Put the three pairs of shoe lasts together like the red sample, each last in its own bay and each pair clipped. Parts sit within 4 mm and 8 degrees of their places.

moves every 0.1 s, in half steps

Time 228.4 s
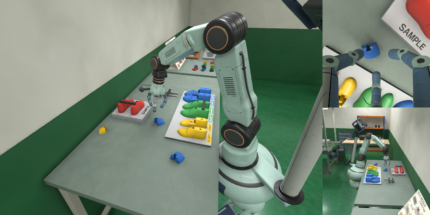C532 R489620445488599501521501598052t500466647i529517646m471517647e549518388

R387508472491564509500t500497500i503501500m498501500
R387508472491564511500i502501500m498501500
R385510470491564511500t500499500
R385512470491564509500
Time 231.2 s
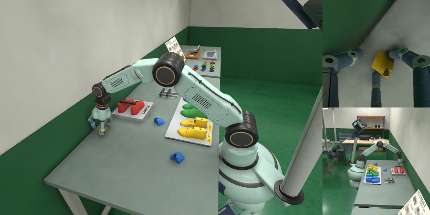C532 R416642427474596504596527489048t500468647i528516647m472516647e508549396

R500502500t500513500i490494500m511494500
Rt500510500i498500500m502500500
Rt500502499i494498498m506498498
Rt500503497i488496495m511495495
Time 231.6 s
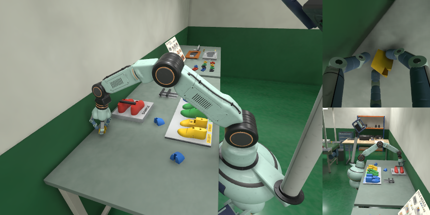C532 R416643427474597504596526489037t500478646i526513647m474513647e508550396

Rt500506495i483492492m517492492
hold
Rt500504498i484494494
hold
Rt500501500i484496494
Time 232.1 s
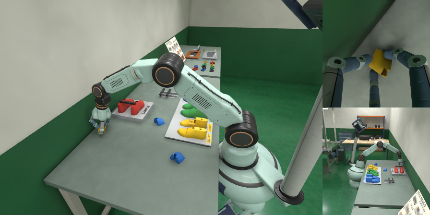C532 R416643427474597504596526489031t500483643i525510646m475509646e508550396

hold
hold
R500484500
R502468500502496500500
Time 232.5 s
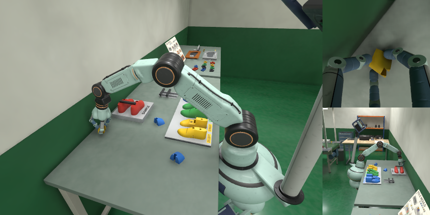C532 R416641427474597504596526489031t500483643i525510646m475509646e508549396

R508456495504484498500
R515452491508470497500t500502499
R525464484514448497500
R534480475520426496500
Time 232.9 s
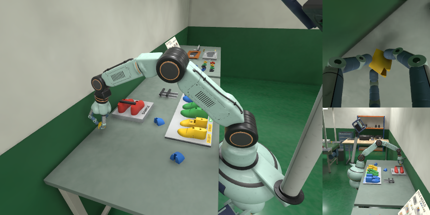C532 R419632425475597504596524514031t500483643i525510646m475509646e512544394

R540490472522414494500
R542492472524410494500m517497494
R542492472524408494500
R542494472522408494500
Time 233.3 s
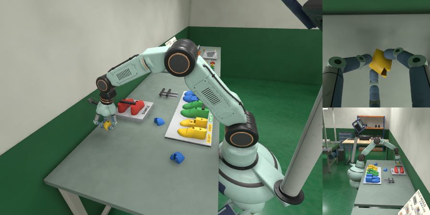C532 R428630418476597505566513574031t500483643i525510646m475509646e519536390

R542494470521408492500
R540492470521408492500i483497494
R540492470521408492500
R542492470522408494500
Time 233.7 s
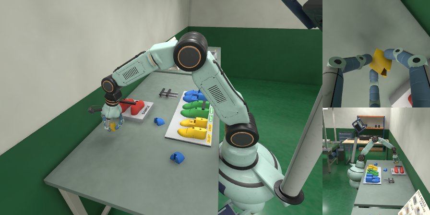C532 R437629412478597504502496600031t500483643i525510646m475509646e526530386

R542492470520408494500
R542492472519408492500
R542492472521408492500
R542492472519408492500
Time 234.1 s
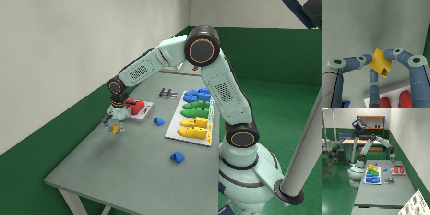C532 R446627405479598505437483576031t500483643i525510646m475509646e534525382

R542492470519406492500
R540492472519408492500
R540492472519408492500
R542492472517406492500
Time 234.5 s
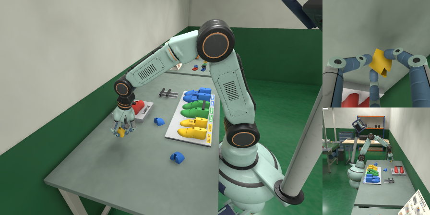C532 R456626398480598505403480514031t500483643i525510646m475509646e542521379

R542492472517406492500
R542492472517408492500
R542492470517408492500
R542494472517408492500m517498494
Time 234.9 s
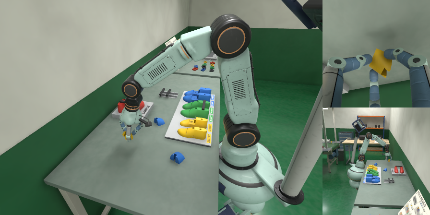C532 R465624392482598505417488445031t500483643i525510646m475509646e550518376

R542494472517406490500
R542492470517406490500
R542492470515406493500
R542492470515406493500
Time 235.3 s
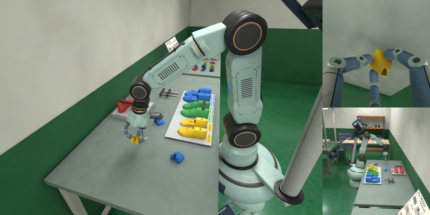C532 R475622386484598506473501404031t500483643i525510646m475509646e558515375

R542492470515408491500t500501500
R540492470515408491500
R540492470513406491500
R542492470513408491500
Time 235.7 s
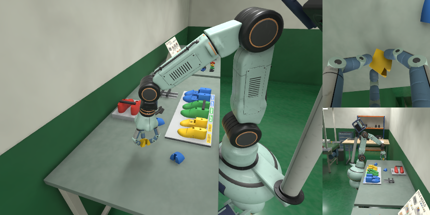C532 R484621380486599506543512410031t500483643i525510646m475509646e567514375

R540494472513412493500
R536494477511420493500
R527496484507440493500
R515496489504462496500
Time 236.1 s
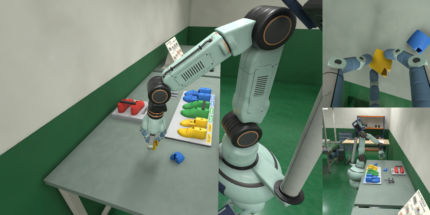C532 R491619375487599507585515450031t500483643i525510646m475509646e574513376

R507498493502484498500t500501499
hold
R500500500500500500500
hold
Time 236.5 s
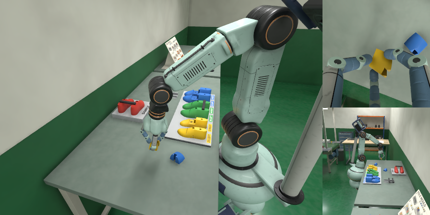C532 R492619374487599507589515457031t500483643i525510646m475509646e575513376

hold
B495497500
B487492500
B478485500
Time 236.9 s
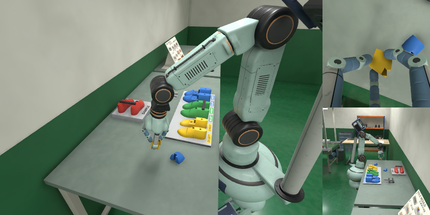C532 R495619377487599507589515457031t500483643i525510646m475509646e576513378

B469480500
R500500504 B462475500
B456471500
B452468500
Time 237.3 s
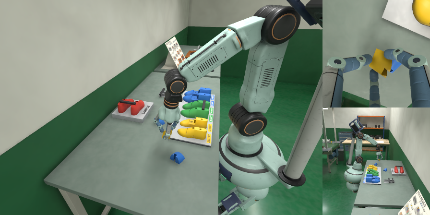C532 R508619394487599507589515457031t500483643i525510646m475509646e588513393

B448467500
B446466500
B446465500
B448466500
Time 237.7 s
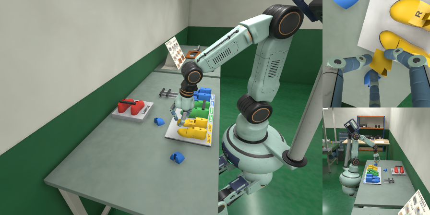C532 R525619416487599507589515457031t500483643i525510646m475509646e606513414

B452468500
R500500498 B457472500
B463476500
B470480500
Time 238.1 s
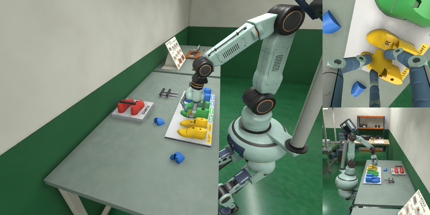C532 R539619433487599507589515457031t500483643i525510646m475509646e620513432

B478486500
B487492500
hold
hold
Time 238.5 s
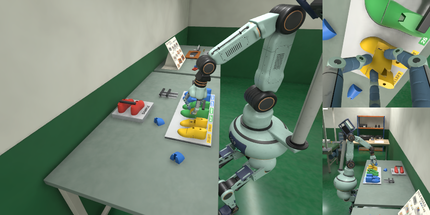C532 R543619437487599507589515457031t500483643i525510646m475509646e625513438

hold
hold
Rm518498494
Ri482497494
hold
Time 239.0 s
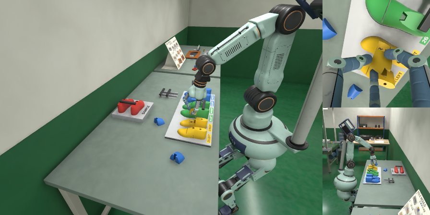C532 R542619437487599507589515457031t500483643i525510646m475509646e625513438

hold
R498514500
R498528500
R496532500
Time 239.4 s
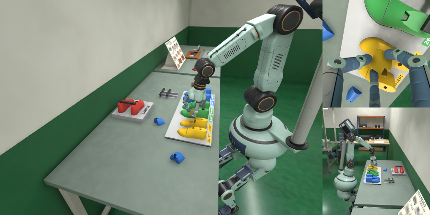C532 R542623437487599507589515457031t500483643i525510646m475509646e623513438

R498530500
R500520500
hold
hold
hold
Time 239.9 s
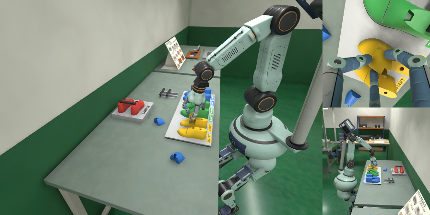C532 R542626437487599507589515457031t500483643i525510646m475509646e620513438

R500500500500498500500
hold
hold
R500502500498498500500t500500501m517499494
